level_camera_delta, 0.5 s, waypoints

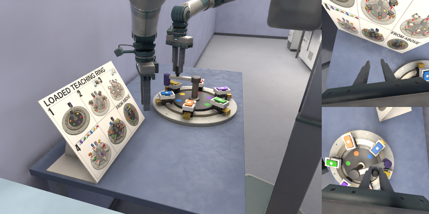R 89 362 1104, 0 100 1, -73 0 68, 26. L -51 380 751, 0 100 0, -21 0 98, 41. Base. Camera 546, 1 46 89, 100 -1 0

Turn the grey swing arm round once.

R534499548499570500498 L501500500500498500499 B500500500
